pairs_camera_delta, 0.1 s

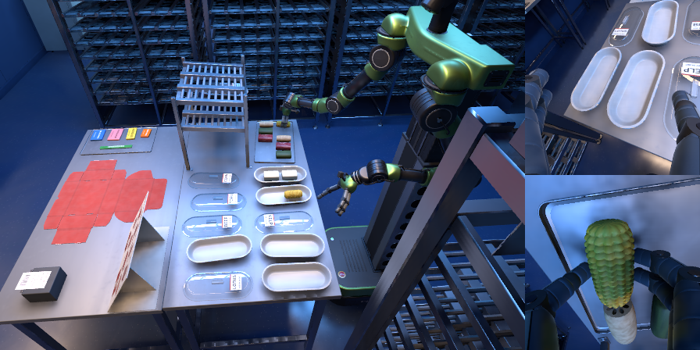R 141 -347 2174, -15 72 68, -6 68 -73, 40, tips 0 -29 145, 12 28 147, -12 28 146. L 281 121 1354, -70 72 -2, -38 -35 86, 126, tips 0 75 145, 12 -74 147, -12 -74 147. Base. Camera 1289, 0 -72 -69

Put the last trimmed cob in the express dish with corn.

R: position x=+0 y=-7 z=-7 grip=-15 thumb thumb_x=+0 thumb_y=+9 thumb_z=-2 index index_x=+0 index_y=-7 index_z=-1 middle middle_x=+0 middle_y=-8 middle_z=-2 | L: position x=+0 y=+0 z=+0
